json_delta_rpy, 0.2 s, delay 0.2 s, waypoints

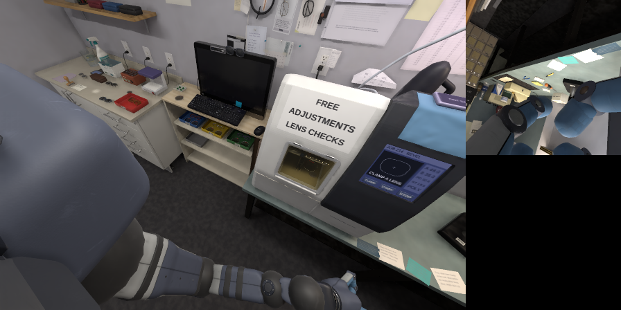R 478 206 184, 70 30 -66, -14 95 28, 6, tips 0 0 147, 23 0 108, 0 23 108, -23 0 109. Base. Head 122 52. Camera 160 64 813, -33 53 -78, 85 53 0

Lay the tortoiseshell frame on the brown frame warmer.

{"arm": {"rotation": {"roll": 0.6, "pitch": -0.2, "yaw": -0.1}, "grip": 0.27, "thumb": {"thumb_x": 0.0, "thumb_y": -33.3, "thumb_z": 8.1}, "index": {"index_x": 17.6, "index_y": 0.0, "index_z": 26.2}, "middle": {"middle_x": 0.0, "middle_y": 17.6, "middle_z": 26.2}, "ring": {"ring_x": -17.0, "ring_y": 0.0, "ring_z": 26.2}}, "base": {"forward": -0.1, "left": 0.3, "turn_left": 0.0}}
